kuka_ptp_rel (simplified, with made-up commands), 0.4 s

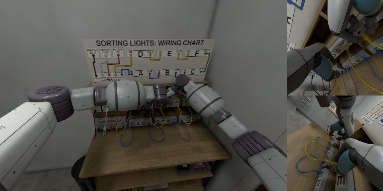R joints 74 31 -43 76 87 -82 -62, 810 -130 236, 18 6 -98, -2 100 6, 3, tips 21 41 153, 24 73 155, 9 56 79. L joints 101 19 -94 95 43 -105 80, 752 18 242, -1 39 -92, -96 -27 -10, 15, tips 22 -33 153, 23 -83 155, 8 -54 93. Torso joints 540. Base. Head 0 29. Camera 156 0 695, 88 0 -48, 0 -100 0

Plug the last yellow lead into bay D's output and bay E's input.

R: PTP_REL {A1 0.76, A2 -0.83, A3 -0.19, A4 -1.82, A5 0.15, A6 -0.81, A7 1.37}
R: GRIP(0.0)
L: GRIP(15.1)
